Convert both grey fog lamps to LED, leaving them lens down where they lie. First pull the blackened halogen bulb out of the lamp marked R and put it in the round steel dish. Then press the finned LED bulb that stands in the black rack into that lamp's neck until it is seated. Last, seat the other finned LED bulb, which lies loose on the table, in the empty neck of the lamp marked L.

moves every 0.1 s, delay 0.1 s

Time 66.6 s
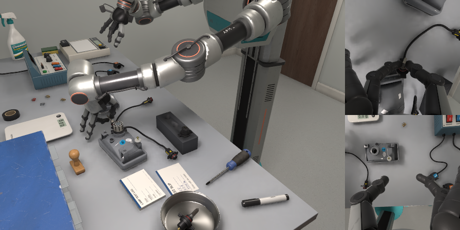C533 R439598555464591478448500586056t500462645i523602629m500536647r477602629e467587640 L445642465518592535575464556003t500514643i523400631m500493643r477399631e517579448

Lt500475485i500506505m500534475r500507506
R501499499500499501500t500503500m500497500 L500498500t500475486i500506505m500534476r500507505
R507495494501494505500t500504500i500500501m500494499e496488503 L500488500i500507504r500506505
R514491489502488509500t500514497i500497503m500479495r500497503e492476505 L500477500i500507504r500507505
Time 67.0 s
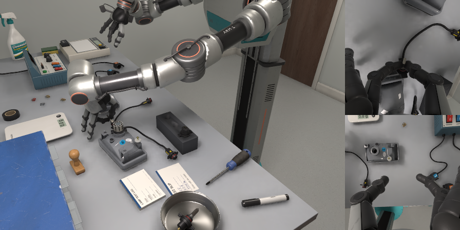C533 R439598555464591478448500585056t500462645i523602629m500536647r477602629e467587640 L445642465518592535575464556000t500511642i523406636m500495643r477405636e517579447

R517488487503486511500t500501500i500500501m500498500r500501500e491474503 L501470500501499499500i500507504r500507504
R517488487503485511500t500499500e493481499 L502469501502498497500i500506504m500534475r500504503
R516489486503485511500i500501499r500501499e495489495 L503471503505495493500i500506503r500503502
R516489487503485510500i500501499e496493493 L504476506508492489500i500506503r500503502
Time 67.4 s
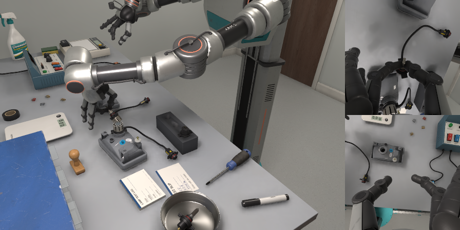C533 R446593550455585474433487573043t500468644i523602630m500528646r477603629e463578640 L445630465519591536573462557000t500511642i523414641m500495643r477413641e517574445

R516489487503485510500 L504481507509491487500i500506503r500501500
R516489487502485511500r500502498 L505486507509491486500
R517488487502485511500 L506487506510491486500i500503502r500501500
R516489487503486511500 L506488506509491487500r500503502
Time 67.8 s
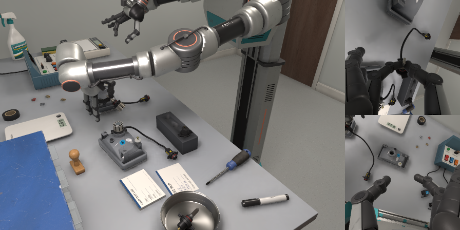C533 R453588544448578467422472556047t500466644i523601631m500531647r477601631e461574637 L448621468529582550557443559000t500511642i523421644m500495643r477415642e513571450

R514491488502488509500 L506490506508493489500r500505502
R511492490502490507500 L505492505507494491500
R510493492502491507500 L504493505506494491500
R510493492501490507500 L504492505505494491500m500534476r500503501
